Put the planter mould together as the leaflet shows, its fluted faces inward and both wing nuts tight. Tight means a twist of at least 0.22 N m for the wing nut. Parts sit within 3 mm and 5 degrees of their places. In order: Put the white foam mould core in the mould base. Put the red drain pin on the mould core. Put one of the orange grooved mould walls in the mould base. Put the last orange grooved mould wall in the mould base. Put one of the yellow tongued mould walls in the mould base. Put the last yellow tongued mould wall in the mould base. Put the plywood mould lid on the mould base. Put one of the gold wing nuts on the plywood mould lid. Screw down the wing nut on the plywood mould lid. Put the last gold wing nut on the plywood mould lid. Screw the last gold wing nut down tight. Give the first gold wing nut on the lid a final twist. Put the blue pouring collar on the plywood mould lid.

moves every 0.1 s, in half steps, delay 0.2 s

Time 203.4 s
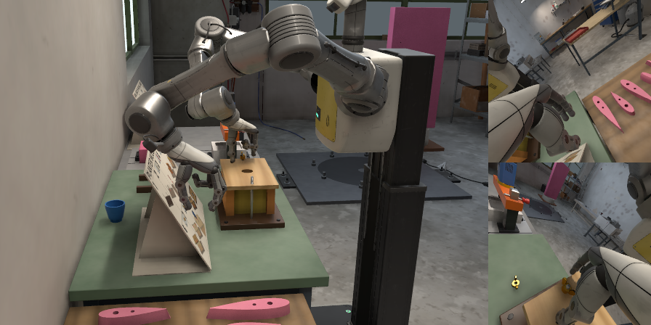C518 R504624650501600504578497562051t511505634i516597636m507547580r489544571e475531699 L479610512500600500401500484036t514475634i525423636m507423635r489456571e527518500

R510494512
R511494513497500501500
R511494513497500501500
R511496513497500501500
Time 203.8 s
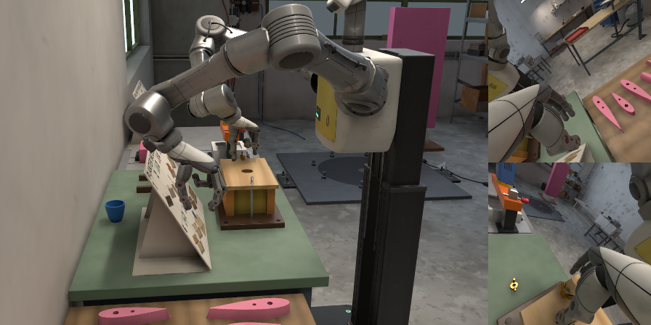C518 R505623652501600503578498562051t511505634i516597636m507547580r489544571e476531701 L479610513500600500401500484036t514475634i525423636m507423635r489456571e527518500

R511494513497500501500
R511494513
R510494512497500501500
R509496514
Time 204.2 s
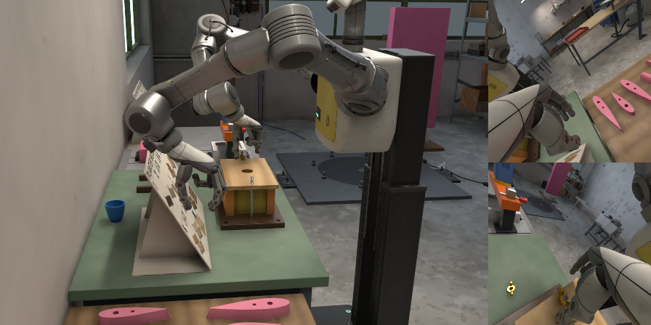C518 R507623654500600501578500562051t511505634i516597636m507547580r489544571e477530704 L479610513500600500401500484036t514475634i525423636m507423635r489456571e527518500

R505498525
R503498536
R508500540
R517500536
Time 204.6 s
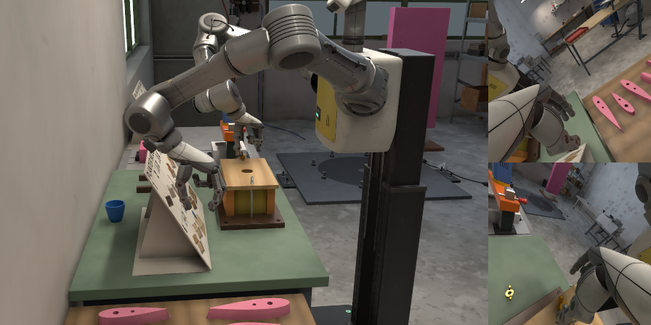C518 R508622658500600500578500562051t511505634i516597636m507547580r489544571e478529708 L479610512500600500401500484036t514475634i525423636m507423635r489456571e527518500

R525500525
R532500513
R531500496t501504500
R528498481t501505500
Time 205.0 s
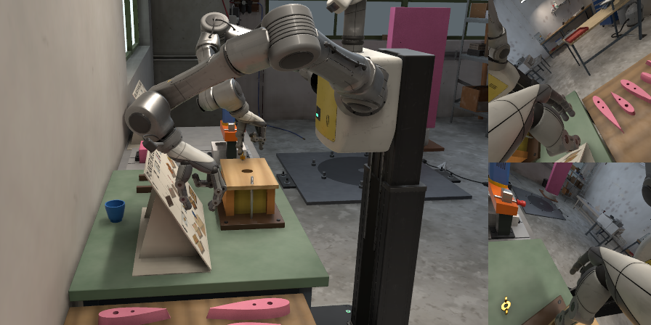C518 R511622664500600499578501562055t511502634i516597636m507547580r489544571e479528714 L479610513500600500401500484036t514475634i525423636m507423635r489456571e527518500

R521498468t501505500
R512498461e487502457
R497498460e489500460
R486500463
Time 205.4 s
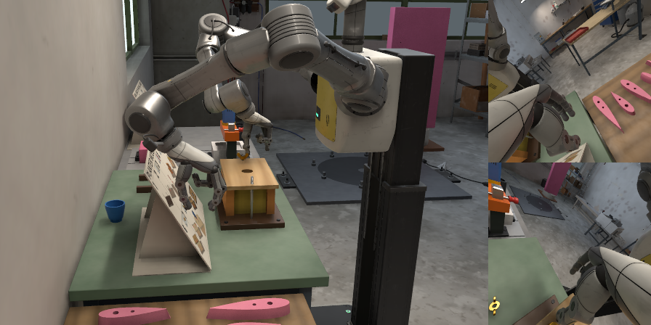C518 R516622661500600500578500562048t512508634i516597636m507547580r489544571e478529710 L479610513500600500401500484036t514475634i525423636m507423635r489456571e527518500

R477502476t499496500
R473502490t499494500
R473500508t499493500
R477500522
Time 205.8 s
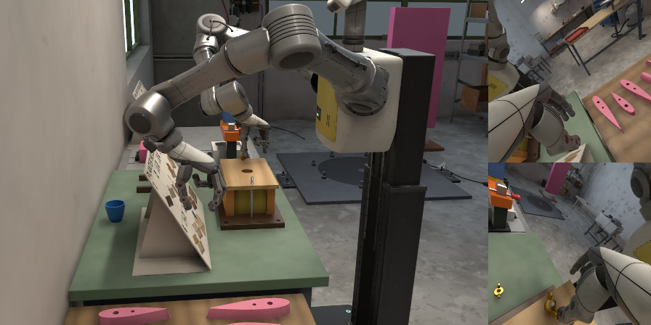C518 R513622653500600500578500562046t512510634i516597636m507547580r489544571e476529703 L479610512500600500401500484036t514475634i525423636m507423635r489456571e527518500

R484500534t499495500
R493498542
R504498543
R515500540
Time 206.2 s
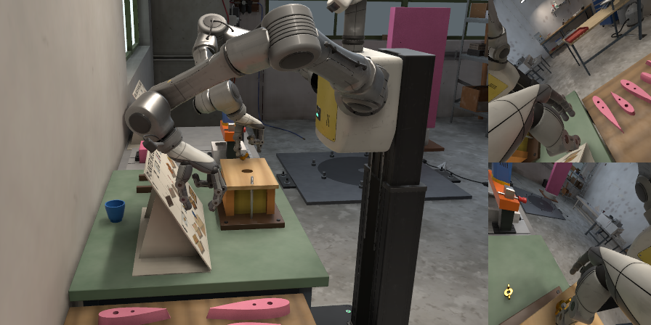C518 R508622657500600500578500563053t511503634i516597636m507547580r489544571e477529707 L479610512500600500401500484036t514475634i525423636m507423635r489456571e527518500

R525500529t501504500
R532500517t501506500
R531500501t501508500
R530498487t501509500
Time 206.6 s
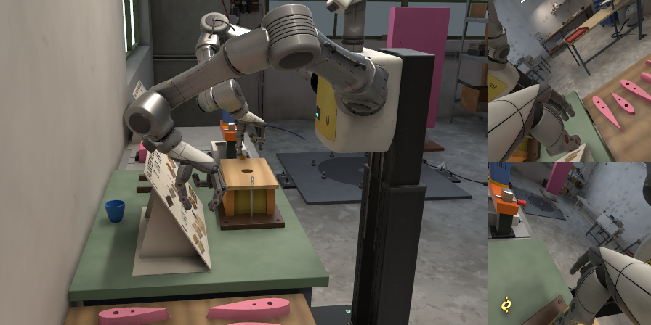C518 R511623664500600499578501563058t510498633i516597636m507547580r489544571e479529714 L479610513500600500401500484036t514475634i525423636m507423635r489456571e527518500

R524498472t501508500
R516498461e488502455
R500500457e489502453
R487502461t500498500
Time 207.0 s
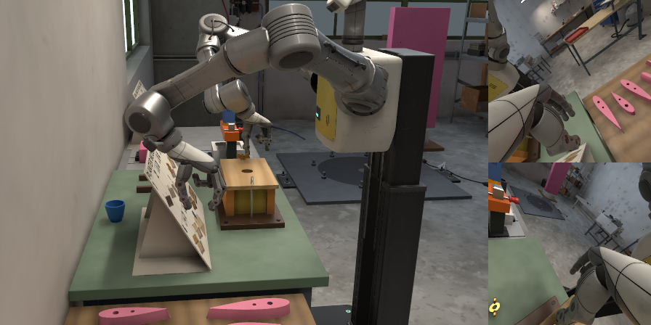C518 R516623661500600500578500562049t512507633i516597636m507547580r489544571e478529710 L479610513500600500401500485036t514475634i525423636m507423635r489456571e527518500

R477502472t499496501
R475502484t499494501
R482500495t499493500
Rt499493500
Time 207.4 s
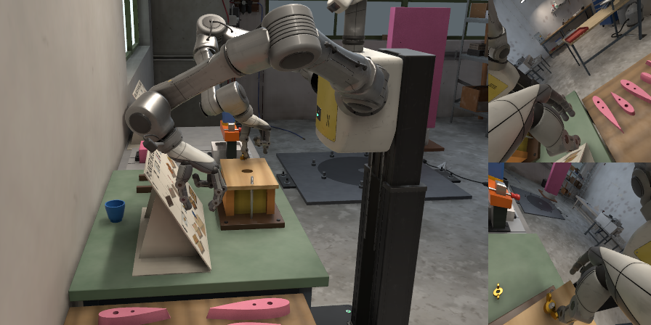C518 R513623653500600500578500562045t512511634i516597636m507547580r489544571e476530703 L479610512500600500401500484036t514475634i525423636m507423635r489456571e527518500

Rt499494499
hold
hold
hold
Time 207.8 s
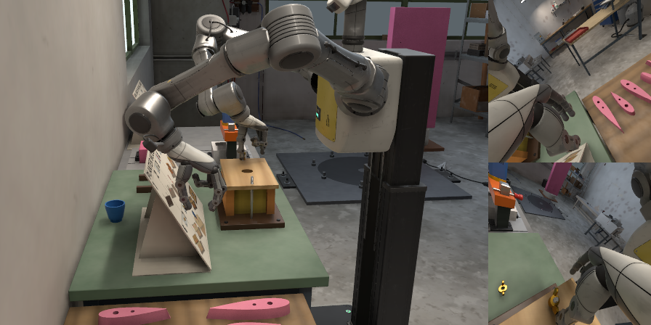C518 R511623652500600500578500563051t511505634i516597636m507547580r489544571e476530703 L479610513500600500401500484036t514475634i525423636m507423635r489456571e527518500

Rt500502500
R503498504
hold
Rt500502501
R501500503t500503501
hold
R495500509
R486500518t500503500
R483500527
